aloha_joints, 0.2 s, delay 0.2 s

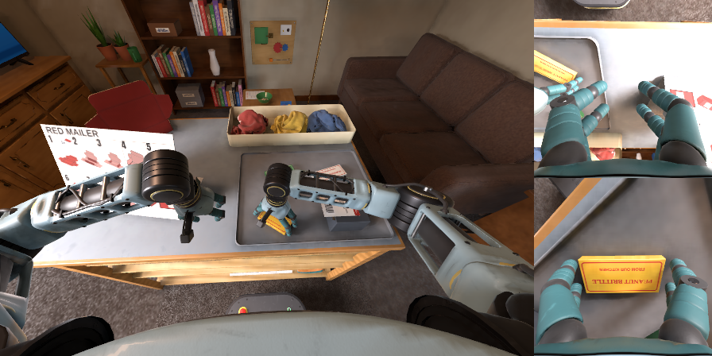R joints 56 27 -81 105 59 -90 21, 387 -44 841, 0 0 -100, 58 81 0, 112, tips 19 -68 130, 19 69 130, -19 70 129, -19 -69 129. L joints 58 52 -64 140 65 -102 -12, 357 149 974, 21 0 -98, 0 100 0, 40, tips 18 28 131, 19 -28 131, -19 -28 131, -19 28 131. Torso joints 722. Base. Head -3 53. Camera 128 -3 1418, 60 -3 -80, -5 -100 0
[1.007, 0.912, -1.121, 2.436, 1.126, -1.779, -0.201, 0.36, 0.018, 0.028, 0.131, 0.019, -0.028, 0.131, -0.019, -0.028, 0.131, -0.019, 0.028, 0.131, 0.977, 0.464, -1.416, 1.827, 1.032, -1.577, 0.371, 1.00, 0.019, -0.068, 0.130, 0.019, 0.069, 0.130, -0.019, 0.070, 0.129, -0.019, -0.069, 0.129, 0.722, 0.000, 0.000, 0.000, -0.051, 0.919]

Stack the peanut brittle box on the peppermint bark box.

[1.007, 0.912, -1.121, 2.436, 1.126, -1.779, -0.201, 0.36, 0.018, 0.028, 0.131, 0.019, -0.029, 0.131, -0.019, -0.029, 0.131, -0.019, 0.028, 0.132, 0.977, 0.464, -1.416, 1.827, 1.032, -1.577, 0.372, 0.93, 0.019, -0.060, 0.131, 0.019, 0.060, 0.131, -0.019, 0.062, 0.131, -0.019, -0.063, 0.131, 0.722, 0.000, 0.000, 0.000, -0.050, 0.919]
